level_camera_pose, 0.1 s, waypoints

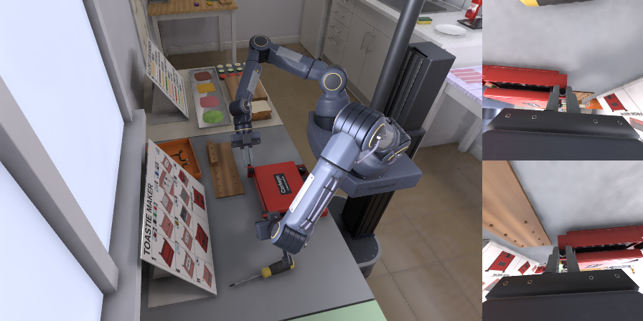R 23 810 835, 14 71 -69, 98 0 20, 12. L 80 808 564, -15 71 69, -98 0 -21, 12. Base. Camera 1691, -1 69 73, 100 1 0
R506702459514571431598500520012 L520702391485571569402500479012 B500500500

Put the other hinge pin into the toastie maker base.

R506702458514571431598500521000 L520702392485571569402500479000
